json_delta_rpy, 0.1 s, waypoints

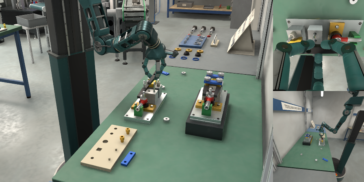R 419 134 168, -4 2 -100, -2 -100 -1, 20, tips 0 -18 150, 13 7 150, -20 11 152. Base. Camera 1329 -767 699, -68 59 -43, 66 75 -2

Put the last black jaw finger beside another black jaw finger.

{"arm": {"position": {"x": 3.3, "y": -7.8, "z": -16.7}, "rotation": {"roll": -0.7, "pitch": -0.1, "yaw": -2.0}, "grip": 0.04, "thumb": {"thumb_x": -1.0, "thumb_y": 3.4, "thumb_z": -0.7}, "index": {"index_x": -10.1, "index_y": 1.0, "index_z": -4.1}, "middle": {"middle_x": 19.0, "middle_y": -8.0, "middle_z": -9.0}}, "base": {"forward": -0.7, "left": 0.0, "turn_left": 0.1}}
